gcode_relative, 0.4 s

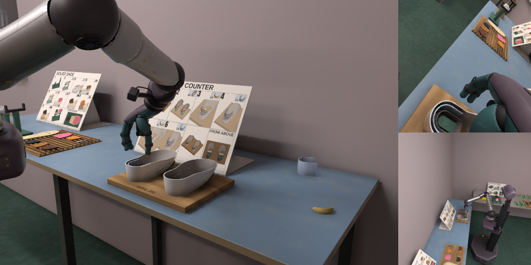R 447 1 889, 0 0 -100, -25 97 0, 62, tips 15 9 124, 24 85 126, 7 85 126, -10 40 66, -21 39 60. Base. Camera 24 -809 1160, 60 76 -24, 78 -62 0

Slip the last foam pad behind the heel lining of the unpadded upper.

G91 G1 X-0.9 Y0.3 Z0.2 A0.0 B0.0 C0.0 S61.9
M100 (base) 0.3 -1.0 0.0
